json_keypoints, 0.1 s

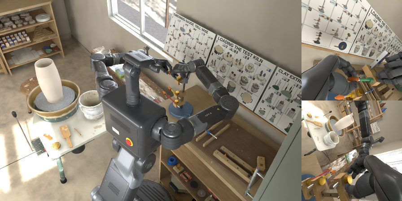R 474 107 313, 38 20 -90, -26 96 10, 23, tips 15 29 125, 24 71 125, 6 63 126, -10 41 66, -21 39 60. L 502 218 284, -24 -91 -34, -97 26 0, 8, tips 15 -36 125, 24 -58 125, 7 -59 125, -10 -43 56, -22 -42 51. Base. Camera -604 -685 1315, 53 51 -67, 69 -72 0
{"right": {"points": [428.1, 83.6, 421.5, 479.7, 86.8, 311.2, 468.7, 127.9, 315.5], "thumb": [14.7, 29.4, 124.8], "index": [23.5, 70.8, 125.3], "middle": [6.2, 63.4, 125.8], "ring": [-10.0, 40.6, 65.9], "little": [-21.4, 38.6, 59.7]}, "left": {"points": [530.6, 327.0, 325.0, 488.2, 221.6, 283.9, 515.1, 214.4, 283.9], "thumb": [15.3, -35.6, 124.7], "index": [24.0, -57.7, 125.0], "middle": [6.6, -59.1, 125.5], "ring": [-10.1, -42.8, 56.0], "little": [-21.9, -41.9, 51.0]}, "base": [0.0, 0.0, 0.000]}

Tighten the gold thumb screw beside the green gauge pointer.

{"right": {"points": [424.4, 91.6, 421.3, 474.9, 95.3, 311.9, 473.2, 117.6, 314.2], "thumb": [16.7, 48.4, 118.8], "index": [22.5, 62.8, 123.3], "middle": [6.2, 57.4, 122.8], "ring": [-10.0, 40.6, 62.9], "little": [-20.4, 38.6, 56.7]}, "left": {"points": [530.8, 326.2, 325.1, 492.2, 219.8, 283.9, 511.5, 214.7, 283.9], "thumb": [15.1, -44.5, 121.6], "index": [23.3, -54.9, 124.2], "middle": [6.3, -52.1, 122.5], "ring": [-10.2, -43.0, 56.4], "little": [-21.5, -42.0, 51.0]}}
